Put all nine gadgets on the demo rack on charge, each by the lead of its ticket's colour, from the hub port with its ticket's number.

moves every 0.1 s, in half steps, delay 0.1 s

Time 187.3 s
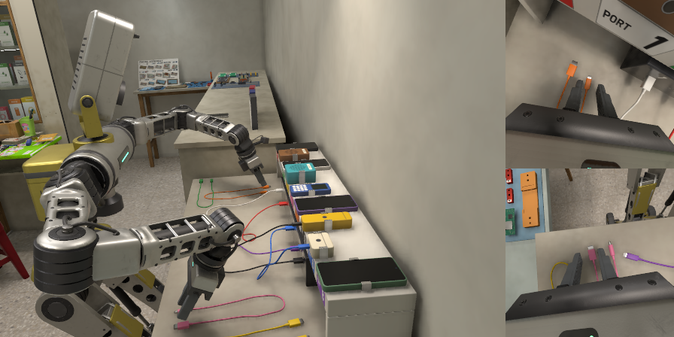C521 R452643406451587491483500599030e425578365 L501644569536593511529500404026e424585607

hold
hold
R500504500 L500504500e504494499
R500512500e503498501 L500510500
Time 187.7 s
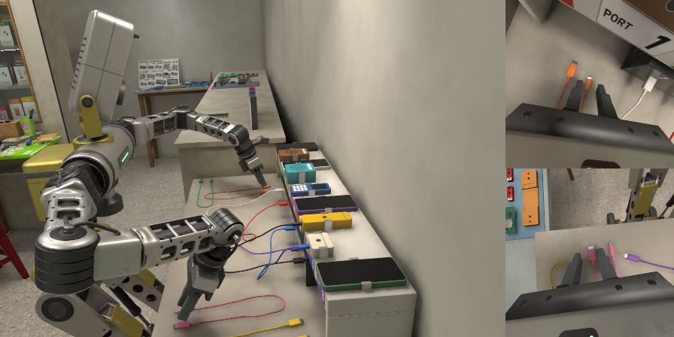C521 R452643406451587491482500598030e425579365 L500644569536593511529500404026e424584607

R498520501 L503516501
R498524501 L501524502
R498530501 L498530501
R500530500 L500524500
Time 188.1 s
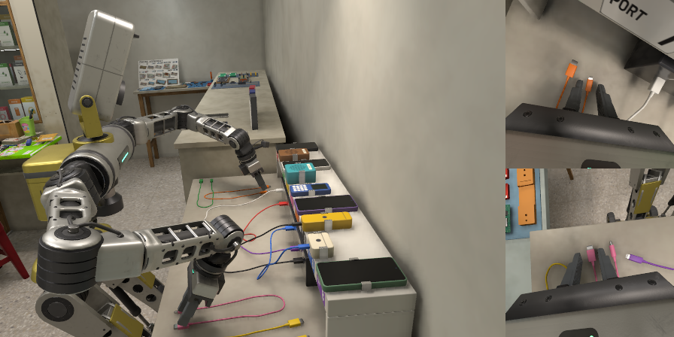C521 R452648406451587491483500598030e426579366 L501649569536593511529500404026e425585607

R499524498 L500520500500502500500
R499516498 L500514500
L500506500
hold
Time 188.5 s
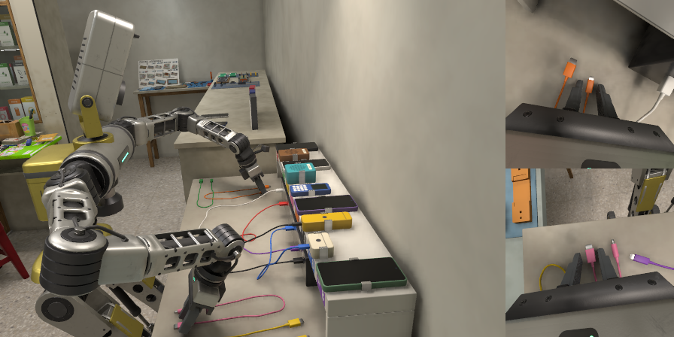C521 R451652405451587491482500598030e427579366 L501652569536593510528500404026e425586607

hold
R502500499500500500470 L500500500500500500474
hold
hold
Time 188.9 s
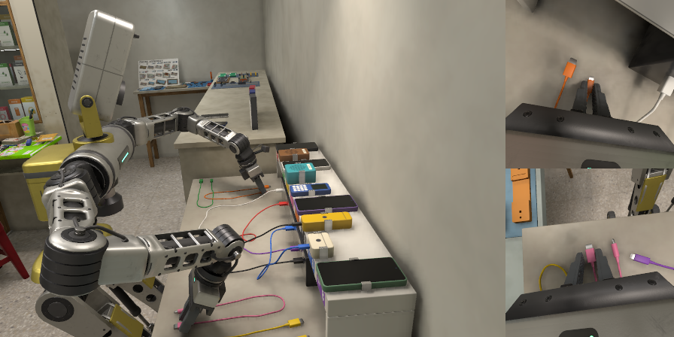C521 R452652405451587491483500598015e427579366 L501652569536593510528500404011e425586607

hold
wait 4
R499490504500504500500 L497494499
R498478507500508500500 L497486497500502500500
R498456513500516500500 L494474496500506500500
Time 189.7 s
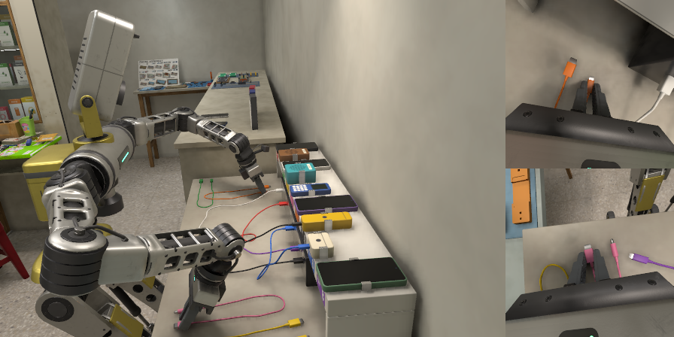C521 R452650406451587493485500599015e426579366 L500650569536593510528500404011e424586607

R497436518500524500500 L492466494500508500500
R497420524500530500500 L487456494500510500500
R495414529501534502500 L484452495502512499500
R498418532501536502500 L483448493502512499500
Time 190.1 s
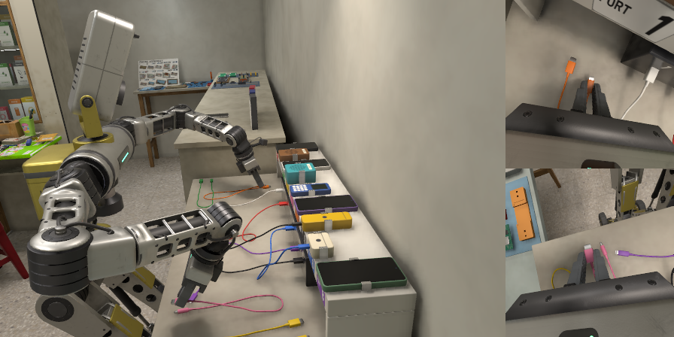C521 R451634411450587503506500600015e423577364 L498642568537593508520500402011e422583609

R499428534501538502500 L482450491500512500500
R499446536501538502500 L482450491499512498500
R502460537500538500500 L481452494499512498500
R503470541500538500500 L481452494500514500500
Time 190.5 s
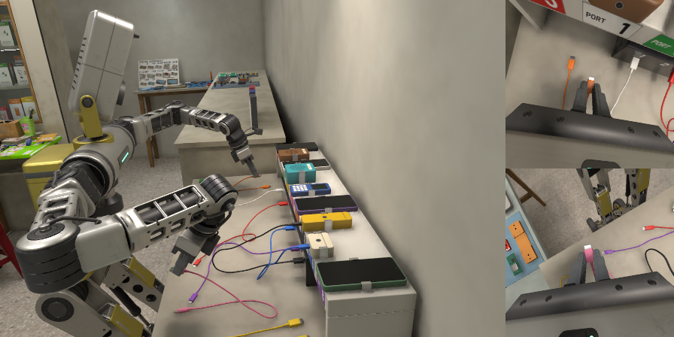C521 R451621418453587517533500594015e421576364 L494631566539592505512500401011e418580611

R504474543500538500500e496488499 L481450494500514500500
R501478546500538500500 L481452494499514498500
R499478549500538500500 L480452492499514498500
R497480549502538499500 L478452492501514497500
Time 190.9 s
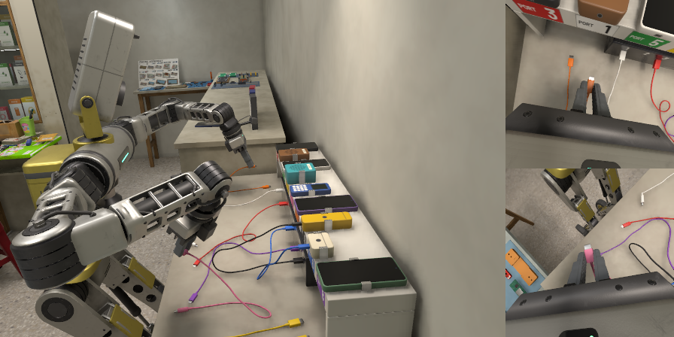C521 R451616428460587529558500581015e421574364 L489621565540592500501500400011e414577612

R500480551502538499500 L478450492501514497500
R501480552500540500500 L475450494499514498500
R503482554501538502500 L473452494499514498500
R503484554503538501500 L473454494499516498500
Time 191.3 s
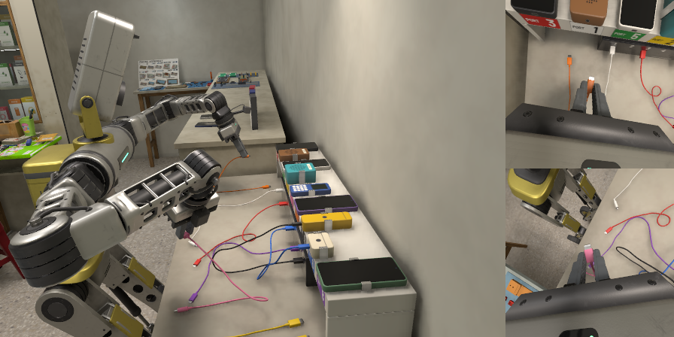C521 R452612439469587539579500561015e421573364 L484610564542591496491500400011e410575614

R503486554502538499500 L472454492499516498500
R504488551500538500500 L470454493499516498500
R506488551500538500500e509480508 L468456494499518496500e475488506
R506490549500538500500 L468458494499518496500
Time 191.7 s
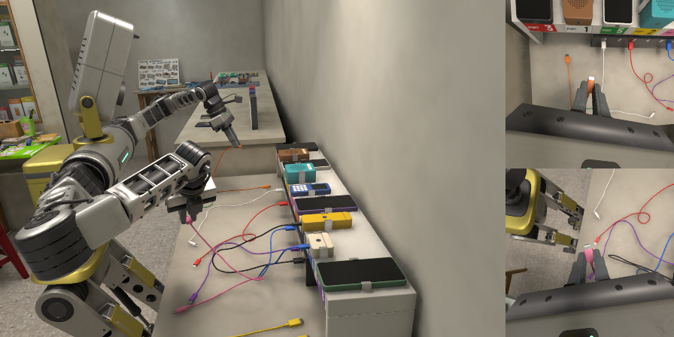C521 R453609451481587546593500537015e423570365 L478600562543590491478500402011e405573615

R504490545500538500500 L466458494499516496500
R505492540500538500500 L468456494499516496500
R506494538502538499500 L468456494499518496500
R507494534502538499500 L468456494499518496500
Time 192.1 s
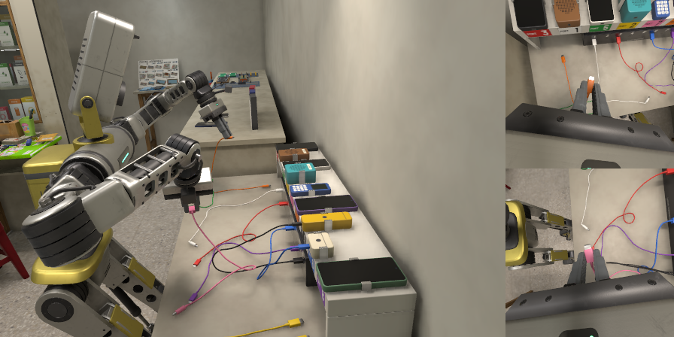C521 R454608460497587550600500506015e426566367 L470590561544588483464500407011e400572616

R505496528500538500500 L470454493499516496500
R506498523500538500500e505476509 L470454493499516496500
R508500518500540500500 L470454493497516497500
R513500513500540500500 L472454492497516497500
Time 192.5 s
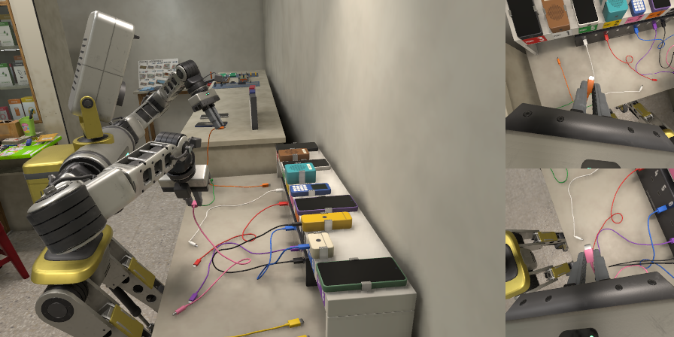C521 R456607465511587549598500478015e427562369 L463580559544587477454500411011e398571616

R518502509500538500500 L477452493498514494500
R526504508500538500500 L481450494498514494500
R532508508500538500500 L484448495496514495500
R539510508500538500500 L486448496497512497500
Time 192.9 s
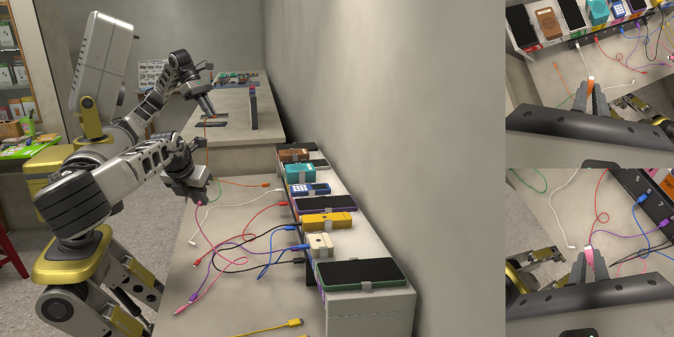C521 R461608467523587544589500455015e430558372 L460570558545585471446500416011e398569616

R544512506500538500500e521474525 L486450496496510495500
R549516507500538500500 L487450494496510495500e503480495
R555516507502538499500 L487448492496510495500
R558520504502538499500 L487448492496510495500
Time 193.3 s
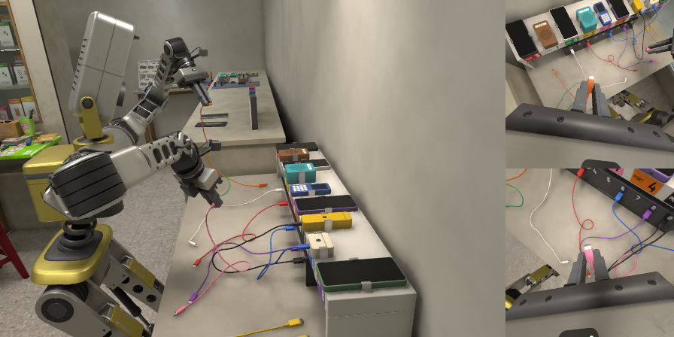C521 R471611468534587537573500432015e436553379 L457559557545582466439500420011e399565615

R560522503500538500500 L489448491496510495500
R561526505500538500500 L490448495496510495500
R563528504500538500500e539488546 L488446496494510494500
R565530504500538500500 L488448496494508494500
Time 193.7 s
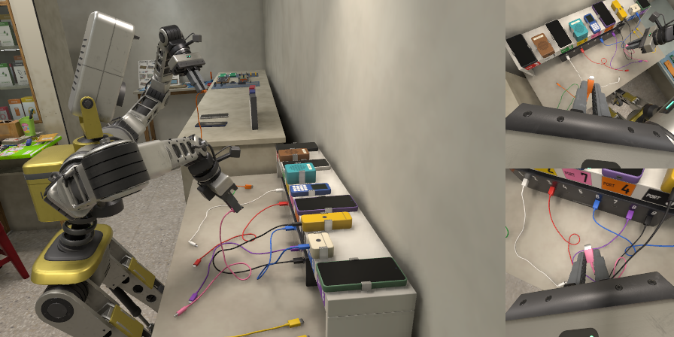C521 R486618469543587524548500413015e444551387 L454547556546578458433500426011e402562613

R567534505500538500500 L490446495496508493500
R568536502500540500500 L494446494496508495500
R570538500499538498500 L496446493494506496500
R565548499500538500500e537516553 L496446493494506494500
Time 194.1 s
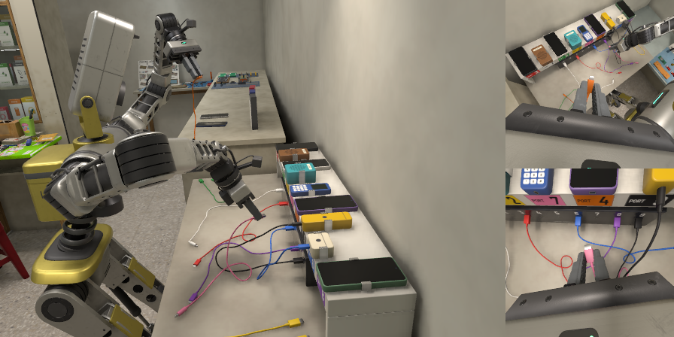C521 R499624469548587512525500403015e453552397 L452536555547576454430500429011e405556611

R561558499501536502500 L496446495494506494500
R554560499501526502500 L498450494494506496500e508472487
R546556497500516500500 L499456496496504495500
R531542498500508500500 L499468498
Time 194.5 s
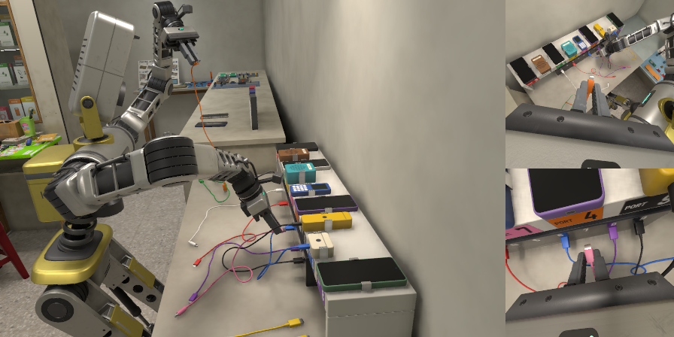C521 R512638469549587502504500400015e460558407 L452525554548572449427500432011e407551608

R516528499 L500482500497500499500
R508512499 L500490500497500499500
L500496500
R500498500
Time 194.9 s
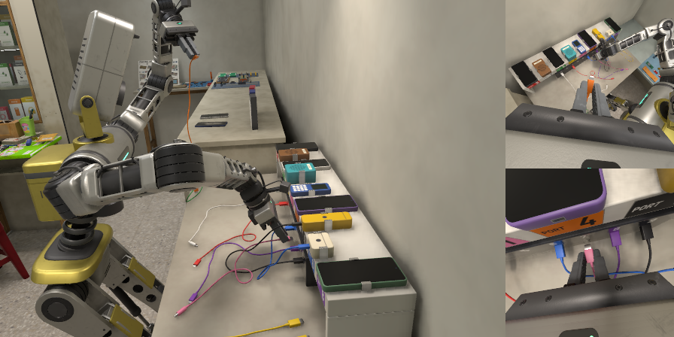C521 R513641469549587502504500400015e462561408 L452523554548571448427500432011e408550607

hold
hold
hold
hold
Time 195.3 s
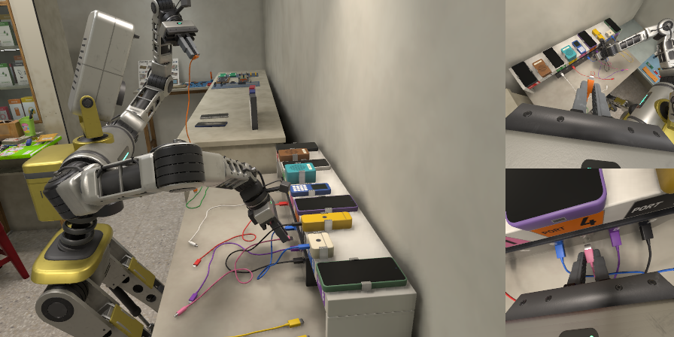C521 R513640469548587502504500400015e462560408 L452523554548571448427500432011e408550607

hold
hold
hold
hold
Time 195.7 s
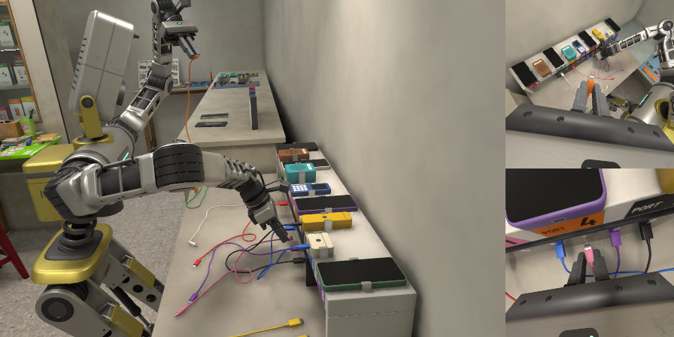C521 R513640469548587502504500400015e462560408 L452523554548571448427500432011e408550607

hold
hold
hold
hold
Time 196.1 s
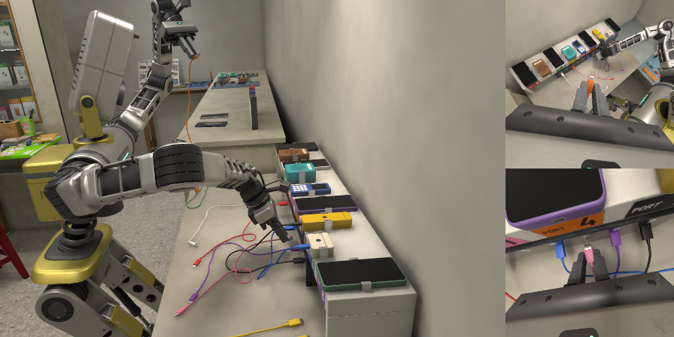C521 R513640469548587502504500400015e462560408 L452523554548571448427500432011e408550607

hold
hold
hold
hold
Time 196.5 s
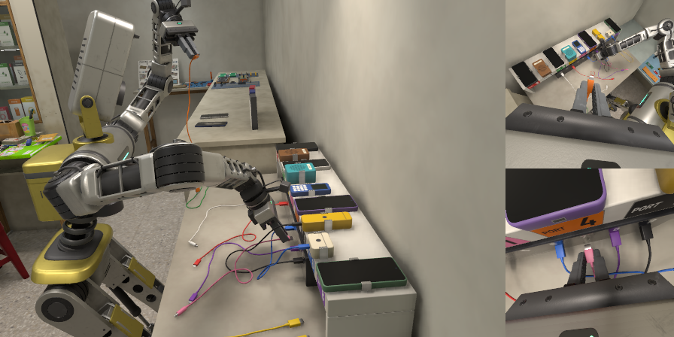C521 R513640469548587502504500400015e462560408 L452523554548571448427500432011e408550607

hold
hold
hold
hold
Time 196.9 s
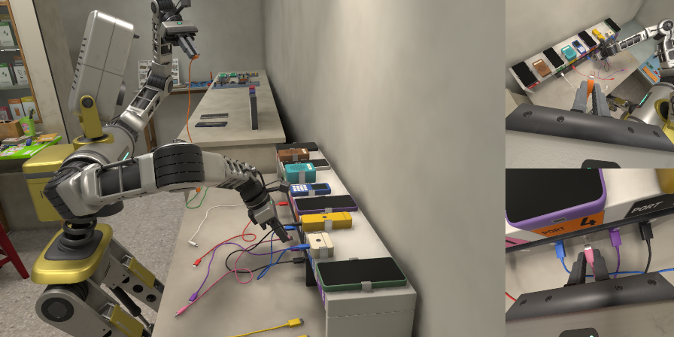C521 R513640469548587502504500400015e462560408 L452523554548571448427500432011e408550607

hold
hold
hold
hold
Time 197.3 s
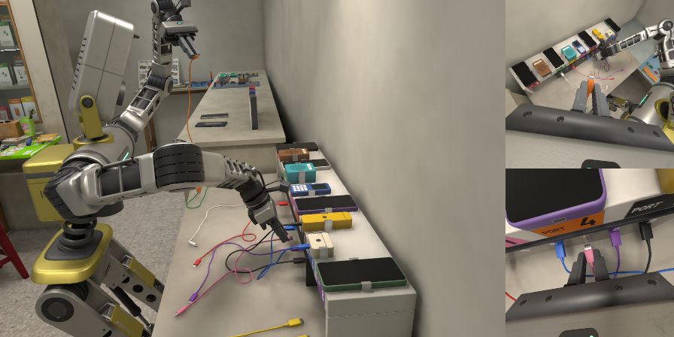C521 R513640469548587502504500400015e462560408 L452523554548571448427500432011e408550607

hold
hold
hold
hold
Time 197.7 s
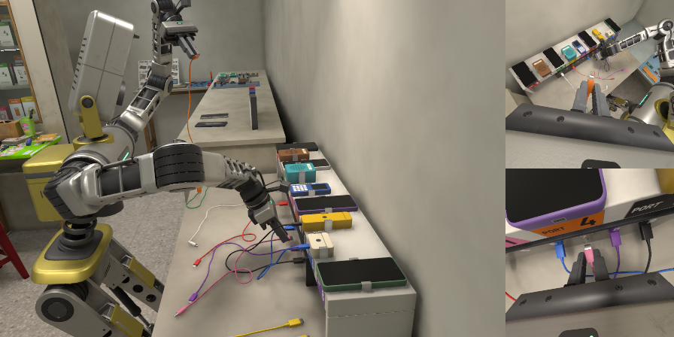C521 R513640469548587502504500400015e462560408 L452523554548571448427500432011e408550607

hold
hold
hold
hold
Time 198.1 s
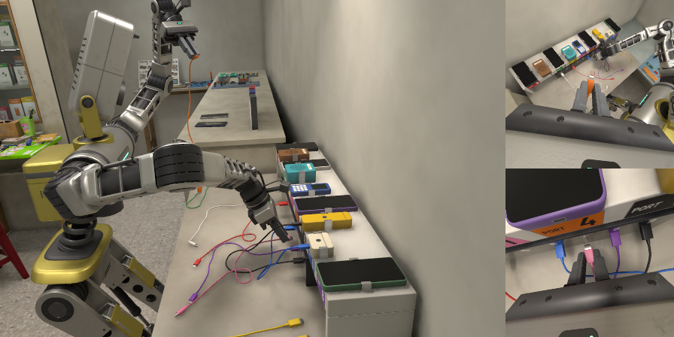C521 R513640469548587502504500400015e462560408 L452523554548571448427500432011e408550607

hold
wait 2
R503500501
R507500502
R507500502
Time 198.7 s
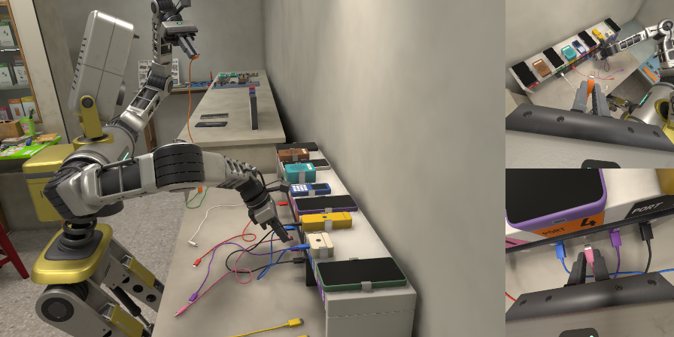C521 R514640469549587502504500400015e462561408 L452523554548571448427500432011e408550607

R507500502
R507500502
hold
R504500501
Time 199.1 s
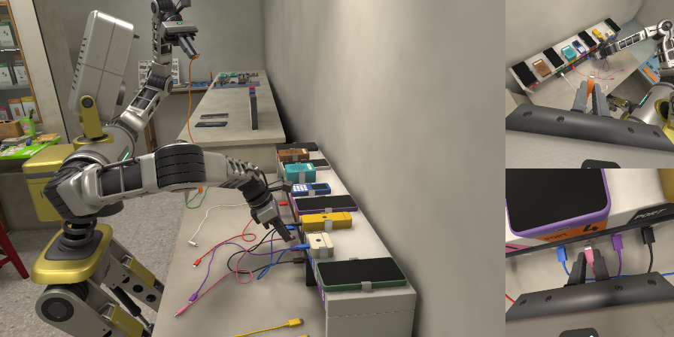C521 R515640469549587502504500400015e462561409 L452523554548571448427500432011e408550607

R504500501
R504500501
R504500501
R504500501
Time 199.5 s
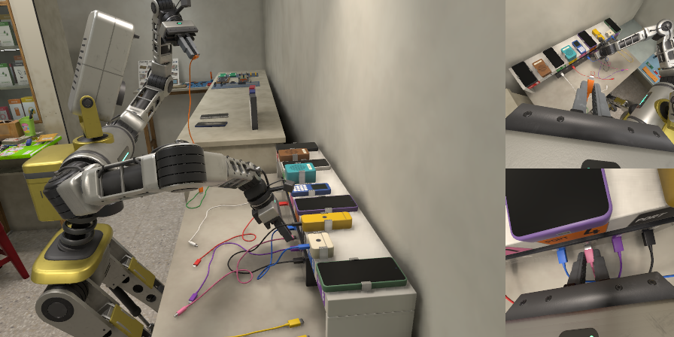C521 R516640469548588502504500400015e462561409 L452523554548571448427500432011e408550607

R504500501
R506500500
R507500502
R507500502
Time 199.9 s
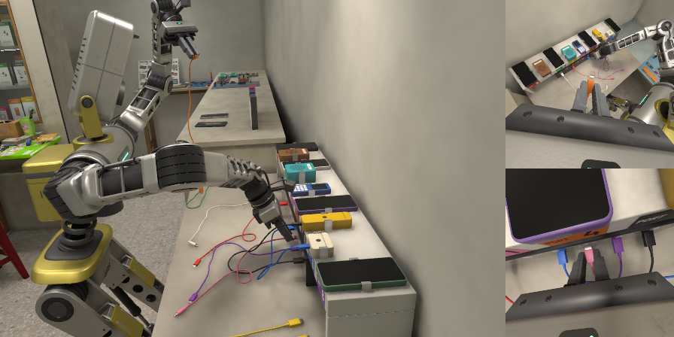C521 R516640469548588502504500400015e462561409 L452523554548571448427500432011e408550607

R509500501
hold
R511498501
R513500502
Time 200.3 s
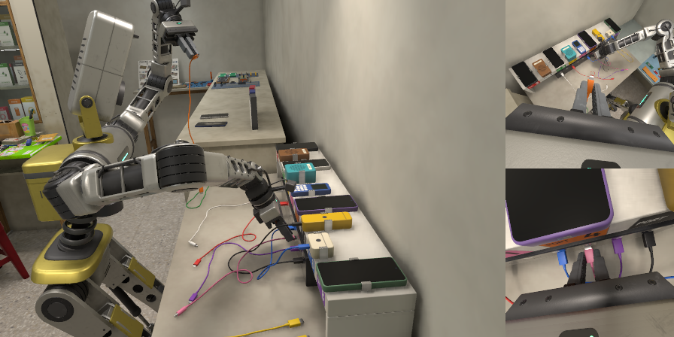C521 R517640469548588502504500400015e462561409 L452523554548571448427500432011e408550607

R513500502
R513500502
R515500501
R515500501
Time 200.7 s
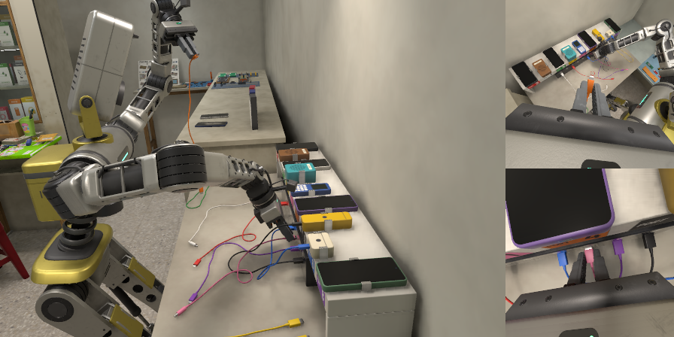C521 R517640469547588502504500400015e463562409 L451523554548571448427500432011e408550607

R517500501
hold
R515500501
R515498499
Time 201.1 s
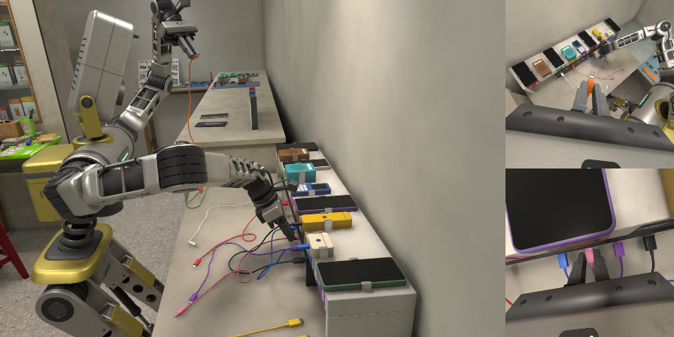C521 R518640469547588502504500400015e463562410 L452523554548571448427500432011e408550607

R515498501
hold
hold
R511500501
R506500500
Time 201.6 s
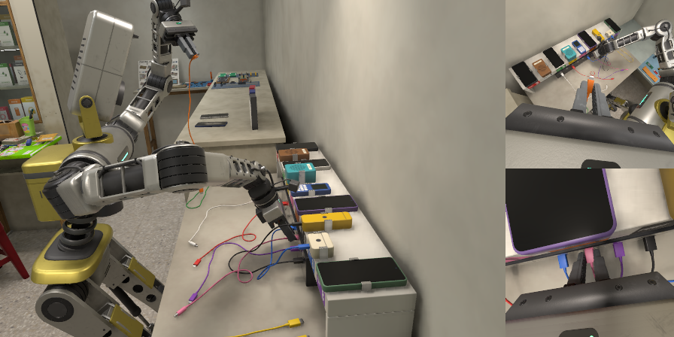C521 R518640469547588502504500400015e463562410 L452523554548571448427500432011e408550607

R504500499
R500500500
R500500500499500498500
hold
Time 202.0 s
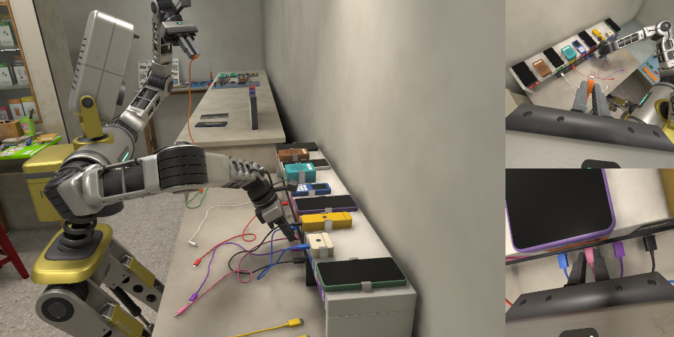C521 R518640469548587502504500400015e463562409 L452523554548571448427500432011e408550607

hold
R500500500500500500515
hold
hold
hold
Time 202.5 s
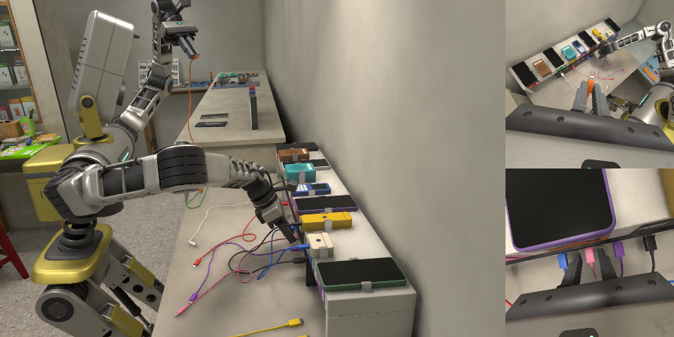C521 R518640469548587502504500400030e463562409 L452523554548571448427500432011e408550607

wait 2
R500496500 L499500498
R498492501 L501500497
R496484501e494486502 L502500493
R492478501 L504502492
